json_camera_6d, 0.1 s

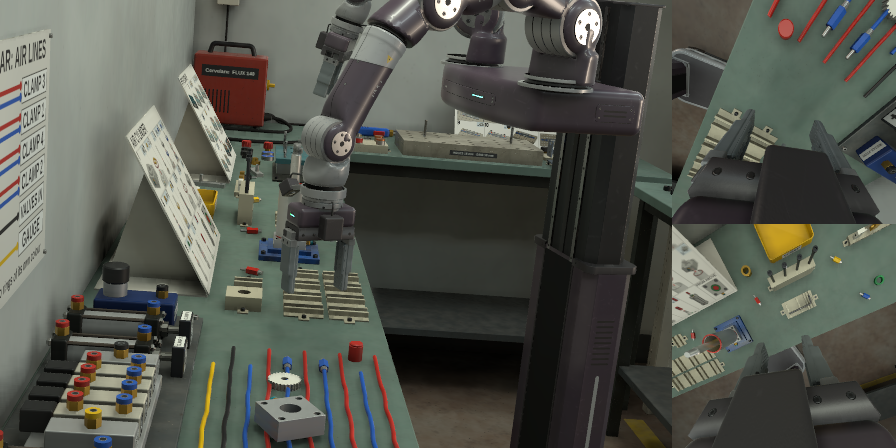R -26 -288 2256, -34 90 26, 20 -21 96, 50. L -33 90 1630, -10 97 23, -88 2 -47, 80. Base. Camera 543, 9 -97 -22
{"right": {"position": [-0.026, -0.288, 2.256], "rotation": [-0.921, -0.375, 0.108, 0.196, -0.207, 0.958], "gripper": 0.050}, "left": {"position": [-0.033, 0.090, 1.630], "rotation": [0.456, 0.247, -0.855, -0.885, 0.022, -0.465], "gripper": 0.080}, "base": [0.000, 0.000, 0.000]}

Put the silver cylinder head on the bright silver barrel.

{"right": {"position": [-0.026, -0.288, 2.256], "rotation": [-0.921, -0.374, 0.108, 0.196, -0.207, 0.958], "gripper": 0.050}, "left": {"position": [-0.032, 0.093, 1.623], "rotation": [0.479, 0.237, -0.845, -0.874, 0.036, -0.485], "gripper": 0.080}, "base": [0.000, 0.000, 0.000]}
